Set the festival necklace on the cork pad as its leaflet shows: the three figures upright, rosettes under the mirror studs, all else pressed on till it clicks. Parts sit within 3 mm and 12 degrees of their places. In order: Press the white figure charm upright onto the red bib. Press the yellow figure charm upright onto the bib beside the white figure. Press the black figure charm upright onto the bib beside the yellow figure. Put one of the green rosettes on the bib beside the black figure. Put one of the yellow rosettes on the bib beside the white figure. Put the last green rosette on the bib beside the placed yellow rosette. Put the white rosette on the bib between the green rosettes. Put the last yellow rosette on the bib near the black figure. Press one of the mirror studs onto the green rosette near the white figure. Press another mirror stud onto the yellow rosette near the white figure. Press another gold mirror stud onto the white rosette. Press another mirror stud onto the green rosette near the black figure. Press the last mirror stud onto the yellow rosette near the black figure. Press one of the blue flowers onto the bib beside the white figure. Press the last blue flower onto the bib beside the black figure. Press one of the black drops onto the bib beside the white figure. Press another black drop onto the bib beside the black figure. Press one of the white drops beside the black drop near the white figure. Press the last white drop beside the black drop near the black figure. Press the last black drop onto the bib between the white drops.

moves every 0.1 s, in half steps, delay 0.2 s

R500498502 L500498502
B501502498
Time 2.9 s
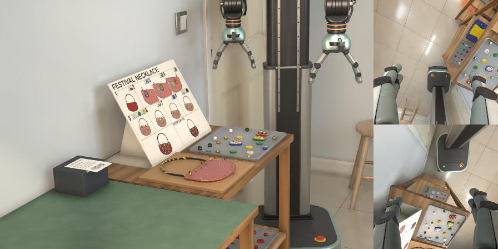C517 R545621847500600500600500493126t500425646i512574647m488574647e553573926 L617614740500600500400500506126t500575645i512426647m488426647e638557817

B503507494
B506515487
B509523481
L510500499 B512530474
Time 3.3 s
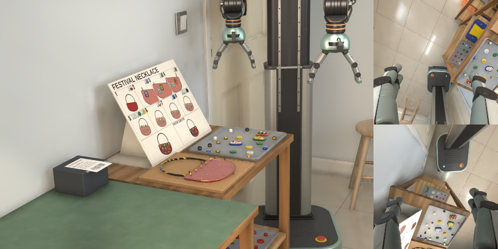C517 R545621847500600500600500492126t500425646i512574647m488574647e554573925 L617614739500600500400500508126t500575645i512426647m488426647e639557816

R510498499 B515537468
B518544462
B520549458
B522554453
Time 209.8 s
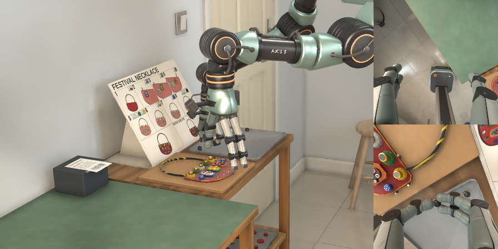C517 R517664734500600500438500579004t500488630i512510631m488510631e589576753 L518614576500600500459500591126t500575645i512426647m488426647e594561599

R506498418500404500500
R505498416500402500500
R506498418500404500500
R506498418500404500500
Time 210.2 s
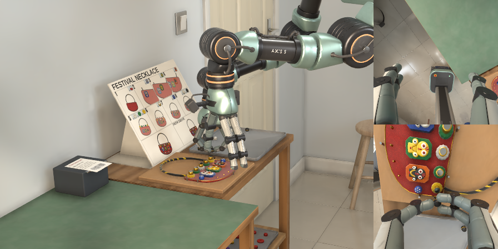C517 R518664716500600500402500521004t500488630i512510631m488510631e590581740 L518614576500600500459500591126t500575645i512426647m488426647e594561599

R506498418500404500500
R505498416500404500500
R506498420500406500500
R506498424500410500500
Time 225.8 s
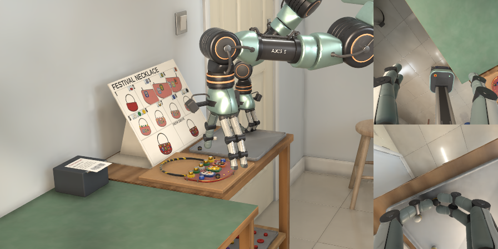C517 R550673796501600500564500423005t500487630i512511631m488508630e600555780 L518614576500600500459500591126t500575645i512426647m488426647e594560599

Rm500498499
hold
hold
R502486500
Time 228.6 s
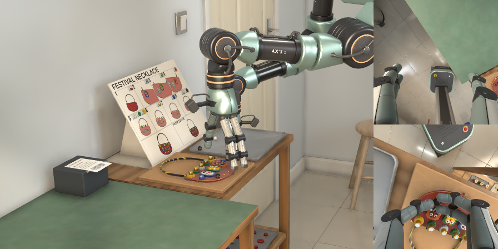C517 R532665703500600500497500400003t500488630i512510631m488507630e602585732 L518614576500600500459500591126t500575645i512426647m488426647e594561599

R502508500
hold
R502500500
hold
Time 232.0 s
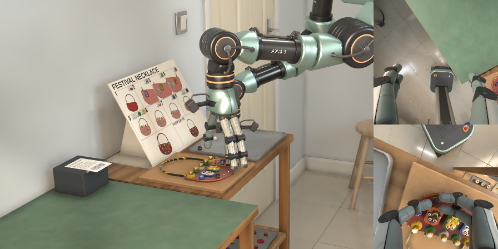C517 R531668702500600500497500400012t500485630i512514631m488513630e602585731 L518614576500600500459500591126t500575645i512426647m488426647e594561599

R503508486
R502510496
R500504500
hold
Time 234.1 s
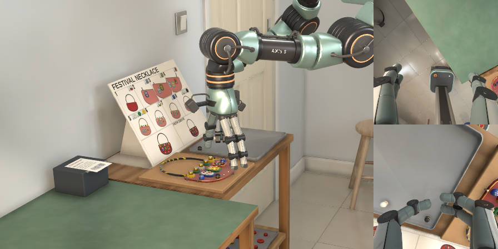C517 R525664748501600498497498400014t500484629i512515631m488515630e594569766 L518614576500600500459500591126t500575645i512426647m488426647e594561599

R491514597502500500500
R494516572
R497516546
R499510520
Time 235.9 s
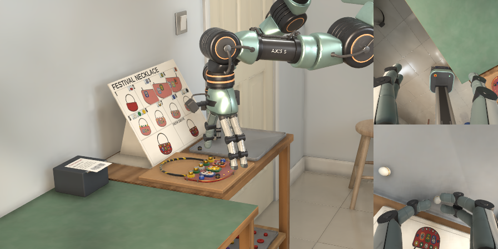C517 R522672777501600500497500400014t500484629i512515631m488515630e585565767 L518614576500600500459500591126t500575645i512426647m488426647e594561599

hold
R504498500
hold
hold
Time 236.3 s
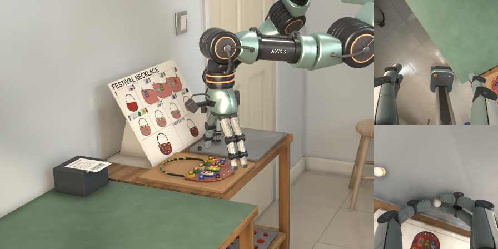C517 R522674777501600500497500400014t500484629i512515631m488515630e584566765 L518614576500600500459500591126t500575645i512426647m488426647e594561599

hold
Rt500505500i500495500m500495500
hold
Rt500505500i500495500m500495500
Rt500504500i500495500m500495500
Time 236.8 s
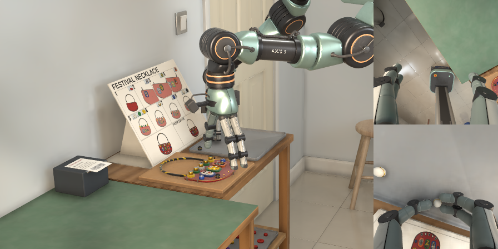C517 R522674777501600500497500400011t500486629i512513631m488513631e584566765 L518614576500600500459500591126t500575645i512426647m488426647e594561599

Rt500499500i500499500m500499500
Rt500500499i500499499m500499499
R502496498
R502492498t500503499i500498499m500498499
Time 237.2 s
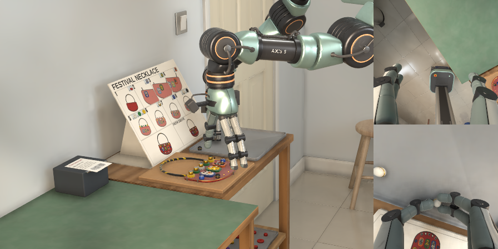C517 R522674777501600500497500400006t500487630i512510631m488510631e584566765 L518614576500600500459500591126t500575645i512426647m488426647e594561599

R502484500t500503499
R502476500
R504476500i500498499
hold
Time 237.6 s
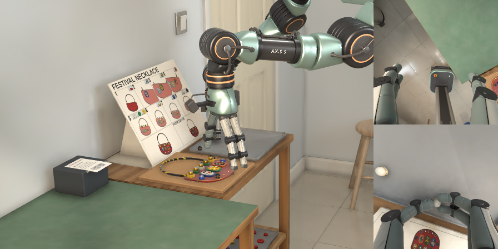C517 R522672777501600500497500400005t500488629i512510631m488510630e585566766 L518614576500600500459500591126t500575645i512426647m488426647e594561599

hold
hold
R500486498
R502476496
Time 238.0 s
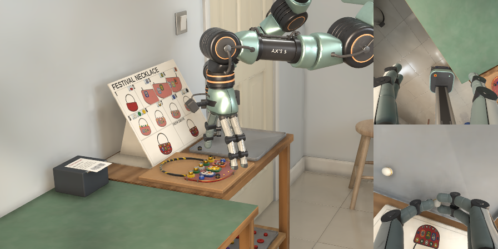C517 R522670777501600500497500400005t500488630i512510631m488510630e586564769 L518614576500600500459500591126t500575645i512426647m488426647e594561599

R503470486500496500500
R506472466500490500500
R505480438500482502500
R503490412502474500500
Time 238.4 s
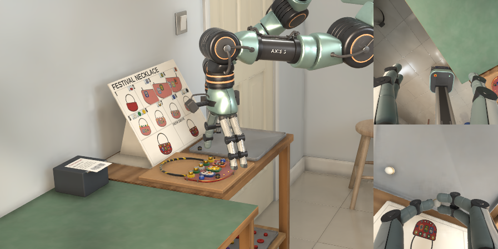C517 R522666775501600500499500400005t500488630i512510631m488510630e587562771 L518614576500600500459500591126t500575645i512426647m488426647e594561599

R504498390502468500500
R503498376500466500500
R505498374500464500500
R505496376502464500500
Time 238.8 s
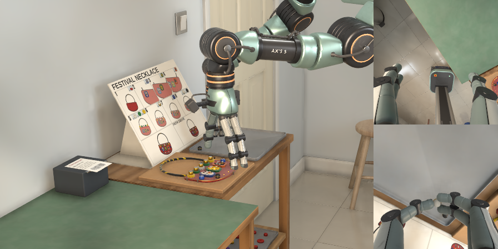C517 R523664753500600501521501402004t500488630i512510631m488510630e592568766 L518614576500600500459500591126t500575645i512426647m488426647e594561599

R505498376502464500500
R505498374500464502500
R505498374500464502500
R505498376500464502500
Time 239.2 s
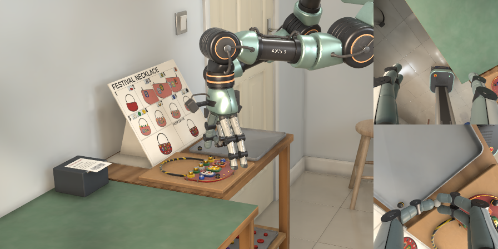C517 R523664730500600502543502410004t500488630i512510631m488510630e594576755 L518614576500600500459500591126t500575645i512426647m488426647e594561599

R505498374502464500500
R505498374502464500500
R504498386502468502500
R505500402500472502500
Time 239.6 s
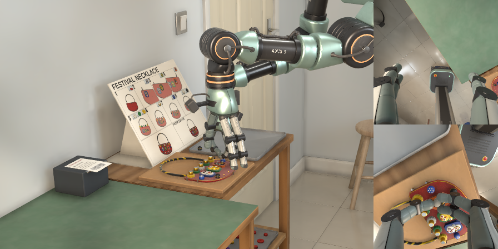C517 R524664704499600502565502424004t500488630i512510631m488510630e596584734 L518614576500600500459500591126t500575645i512426647m488426647e594561599

R504500428500478500500
R504502456500486500500
R503504480
R503506490498498500500
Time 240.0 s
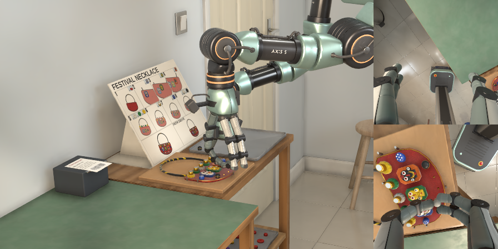C517 R524665686498600503578503437004t500488629i512510631m488510630e596586716 L518614575500600500459500591126t500575645i512426647m488426647e594561599

R502508498
R500510500
R500510500
R502508500
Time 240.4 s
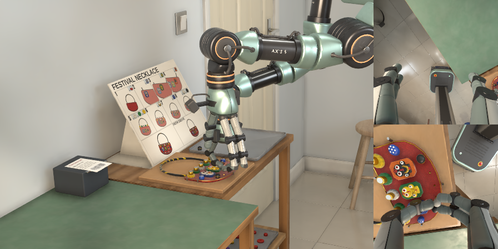C517 R524666684498600502579503439004t500488629i512510631m488510630e596586714 L518614576500600500459500591126t500575645i512426647m488426647e594561599

R502504500
R502502500
hold
hold
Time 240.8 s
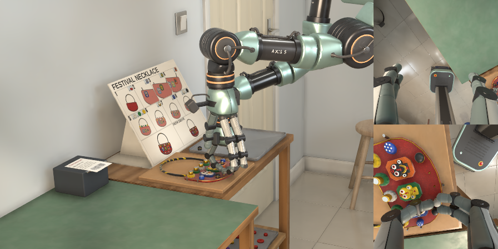C517 R524668684498600502579503439004t500488629i512510631m488510630e595586713 L518614576500600500459500591126t500575645i512426647m488426647e594561599

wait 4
R502500504
R502502504
R502506504
R502508502
hold
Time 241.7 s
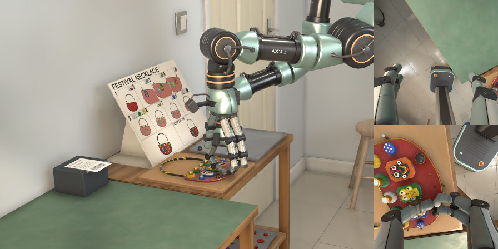C517 R524669684498600502579503439004t500488629i512510631m488510630e595586713 L518614576500600500459500591126t500575645i512426647m488426647e594561599

hold
R502498500
hold
Rm500499500
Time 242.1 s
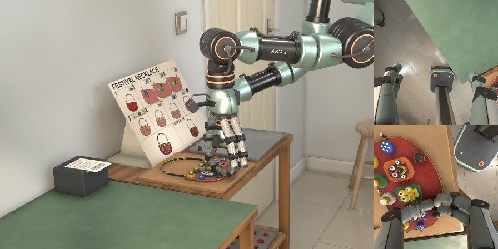C517 R524670684498600502579503439004t500488629i512510631m488510630e595586713 L518614576500600500459500591126t500575645i512426647m488426647e594561599

Rt500501500i500499500m500499500
Rt500499500i500501500m500501500
Rt500498500i500502500m500502500
Rt500496500i500504500m500504500
Rt500497500i500503500m500503500
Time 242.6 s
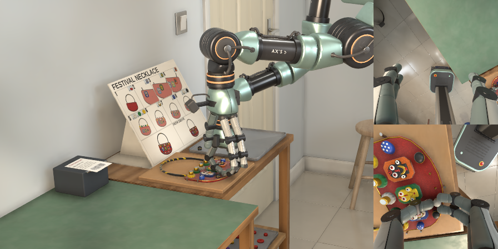C517 R524670684498600502579503439005t500488630i512510631m488510631e594586713 L518614576500600500459500591126t500575645i512426647m488426647e594561599

Rt500499500
Rm500501500
R502496500m500501500
R502484500
R504474500
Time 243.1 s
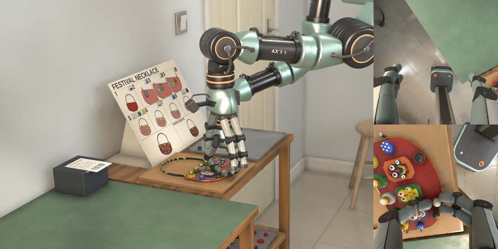C517 R524670684498600502579503439011t500485630i512514631m488513631e594586713 L518614576500600500459500591126t500575645i512426647m488426647e594561599

R512478491496500494500
R519492485491500490500
R515504487494500492500
R508510496
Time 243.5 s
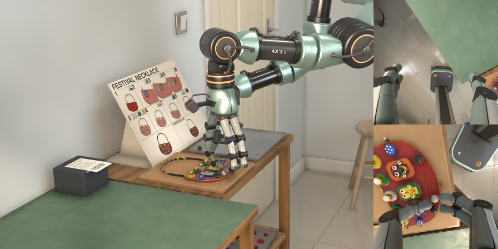C517 R525666683500600500579500439011t500485630i512514631m488514631e596586714 L518614576500600500459500591126t500575645i512426647m488426647e594561599

R502508498
R502504500
Rt500499501
hold
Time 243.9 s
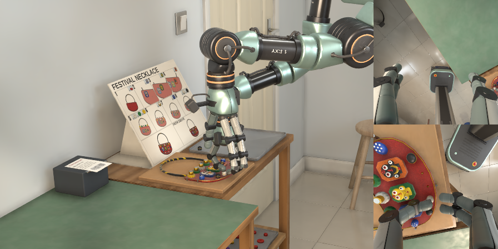C517 R526668682502600498579497439011t500486629i512514631m488514631e595586714 L518614576500600500459500591126t500575645i512426647m488426647e594561599

R504500500t500497502i500502500m500501500
R504490500
R504480502t500497502
R503480514t500499500m500501500
R504486534
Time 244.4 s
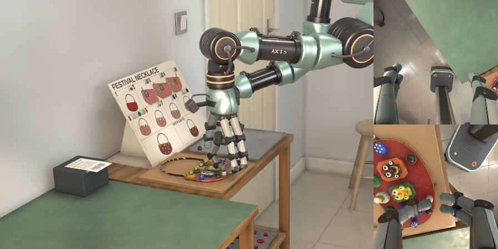C517 R527667682503600498579497439014t500484630i512515631m488515631e595586714 L518614576500600500459500591126t500575645i512426647m488426647e594561599

R507492562500502500500
R511496588500504500500
R512498608500504500500
R511498620500504500500
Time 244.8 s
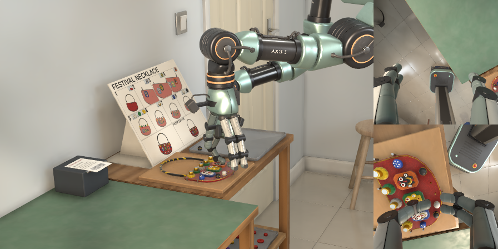C517 R527664690503600498578497438015t500483630i512516631m488515631e597586720 L518614575500600500459500591126t500575645i512426647m488426647e594561599

R511498624500506500500
R513498621502506502500
R515498621502504502500
R515498619500504500500
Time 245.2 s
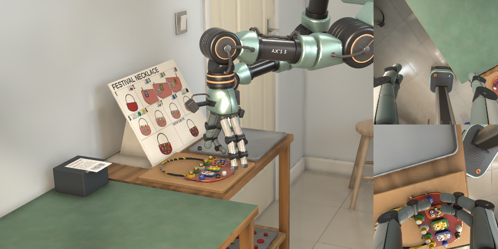C517 R529664715502600498576497435015t500483630i512516631m488515631e599583740 L518614576500600500459500591126t500575645i512426647m488426647e594561599

R513498621500506500500
R513498623500506502500
R513498619500504502500
R513498621502504502500
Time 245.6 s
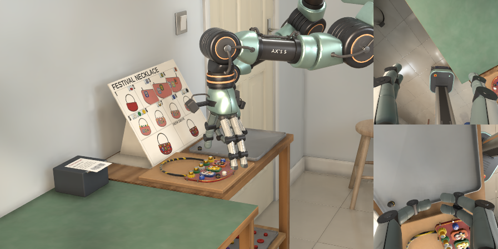C517 R532664743502600499573498432015t500483630i512516631m488515631e599569766 L518614576500600500459500591126t500575645i512426647m488426647e594561599

R512498617502506500500
R515498619502506500500
R515498619500504502500
R515498621500504502500
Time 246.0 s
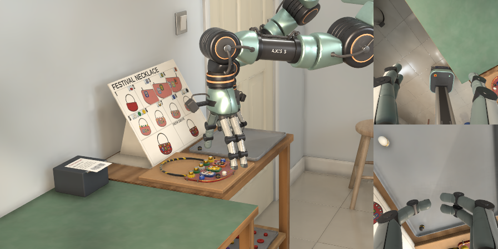C517 R534664765501600499571498430015t500483630i512516631m488515631e597560775 L518614576500600500459500591126t500575645i512426647m488426647e594561599

R512504614502504502500
R511512596502504502500
R508518572
R506518544500502500500
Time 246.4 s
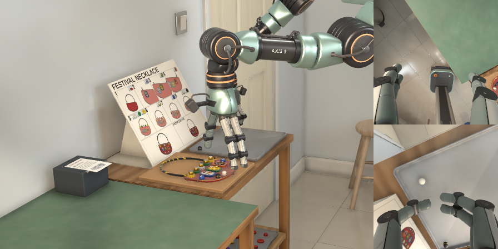C517 R536665790500600500569499428015t500483630i512516631m488515631e594553781 L518614576500600500459500591126t500575645i512426647m488426647e594561599

R505510520
hold
R502498500
R504498500
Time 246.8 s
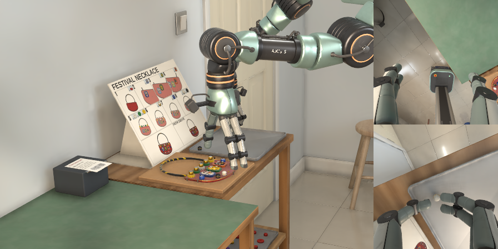C517 R537669798501600499568499427015t500483630i512516631m488515631e591556778 L518614576500600500459500591126t500575645i512426647m488426647e594561599

hold
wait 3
R500504498
R500512498
R502518498
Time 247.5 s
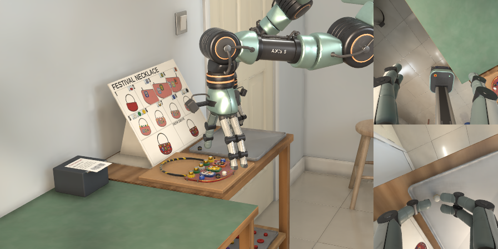C517 R537669798500600500568499427015t500483630i512516631m488515631e592556778 L518614576500600500459500591126t500575645i512426647m488426647e594561599

R502518498
R502512498
R502508498
hold
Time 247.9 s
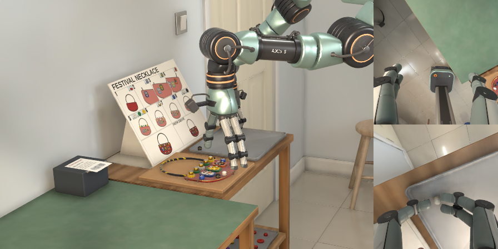C517 R537672798501600499568499427015t500483630i512516631m488515631e590559775 L518614576500600500459500591126t500575645i512426647m488426647e594561599

hold
R504496500
hold
hold
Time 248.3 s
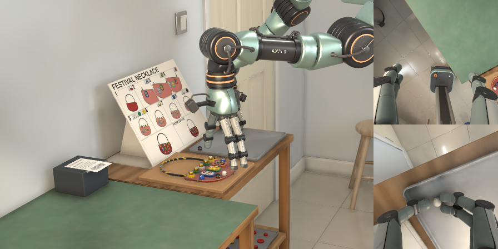C517 R536674798501600500568499427015t500483630i512516631m488515631e589560773 L518614576500600500459500591126t500575645i512426647m488426647e594561599

hold
Rt500506500i500494500m500495500
hold
Rm500495500
Rt500504500i500494500m500495500
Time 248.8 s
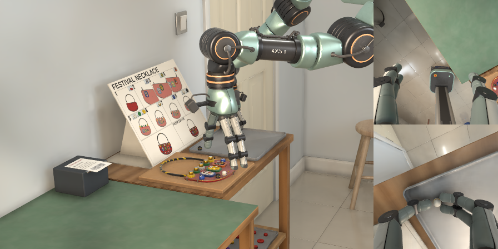C517 R537674798500600500568499427011t500486630i512513631m488513631e589560774 L518614576500600500459500591126t500575645i512426647m488426647e594561599

Rt500499499i500499499m500499499
Rt500500498i500498498m500499498
R502496500t500501498
R502490498t500503499i500498499m500498500
R502482500m500498500
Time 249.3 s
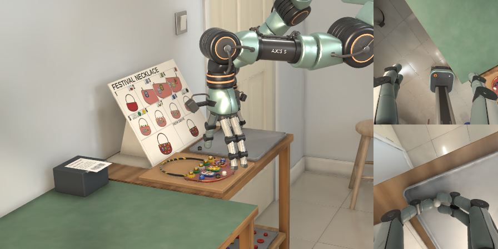C517 R537674798500600500568499427006t500487630i512510631m488510631e589560774 L518614576500600500459500591126t500575645i512426647m488426647e594561599

R502476500
R502478500t500502499
hold
hold
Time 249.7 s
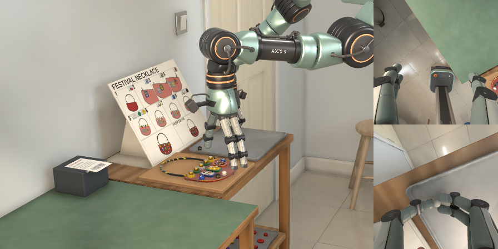C517 R536671798500600500568500427005t500488630i512510631m488510631e590558776 L518614576500600500459500591126t500575645i512426647m488426647e594561599

R502496498
hold
hold
R502486500
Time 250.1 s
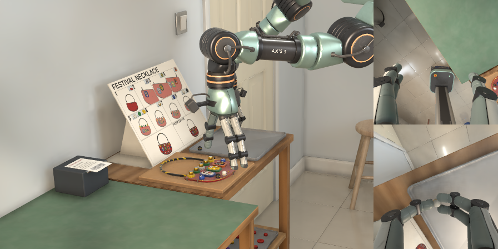C517 R537670798501600500568499427005t500488630i512510631m488510631e591557777 L518614576500600500459500591126t500575645i512426647m488426647e594561599

R502476496
R501470484
R502472466500496500500
R501482440500492500500
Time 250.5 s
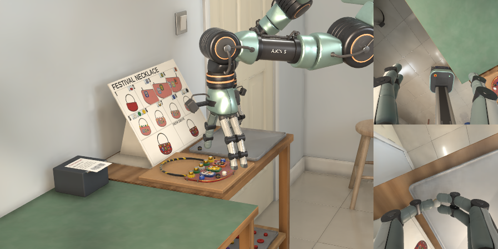C517 R536668798500600500568500427005t500488630i512510631m488510631e592555779 L518614576500600500459500591126t500575645i512426647m488426647e594561599

R497492416500488502500
R494496392500486502500
R494496382502484500500
R493498376500484500500
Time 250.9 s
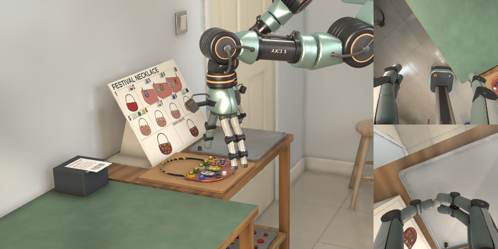C517 R536664786500600500572500430005t500488630i512510631m488510631e595551782 L518614576500600500459500591126t500575645i512426647m488426647e594561599

R493498378500484502500
R495498380500484502500
R493498378500484500500
R493498378500484500500
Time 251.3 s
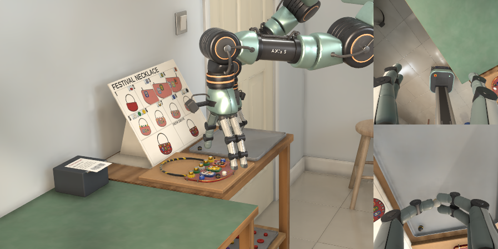C517 R534664759499600501580501440004t500488630i512510631m488510631e599562773 L518614576500600500459500591126t500575645i512426647m488426647e594561599

R493496378500484502500
R493498376500484502500
R493498376500484502500
R493498378502482500500
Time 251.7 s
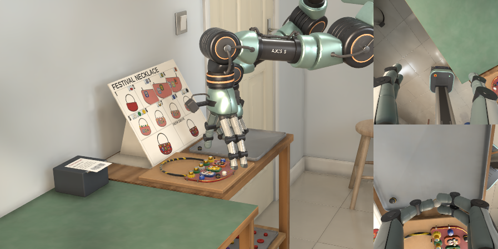C517 R532664737499600501586502448004t500488630i512510631m488510631e601572762 L518614576500600500459500591126t500575645i512426647m488426647e594561599

R496498382502482500500
R496498390500486502500
R497500402500488502500
R498502432500490502500
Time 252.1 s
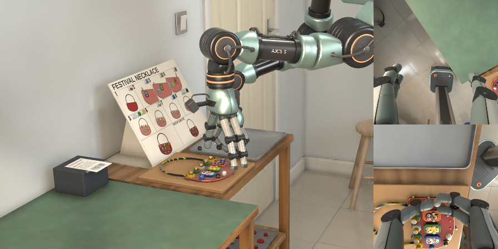C517 R530664712498600502591502459004t500488630i512510631m488510631e602583740 L518614576500600500459500591126t500575645i512426647m488426647e594561599

R500502456
R501502480500498500500
R501506490500498500500
R502510498
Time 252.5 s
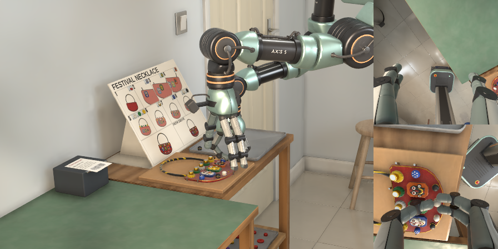C517 R529665696497600501594504466004t500488630i512510631m488510631e603586726 L518614575500600500459500591126t500575645i512426647m488426647e594561599

R500510500
R502508500
R502508500
R502506500
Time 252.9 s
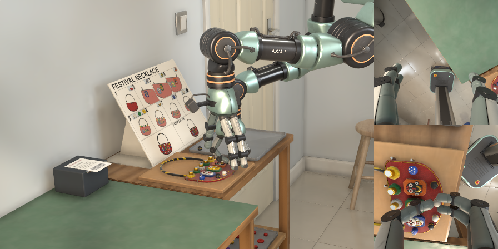C517 R529667695497600501594503467004t500488630i512510631m488510631e602586724 L518614576500600500459500591126t500575645i512426647m488426647e594561599

hold
hold
hold
hold
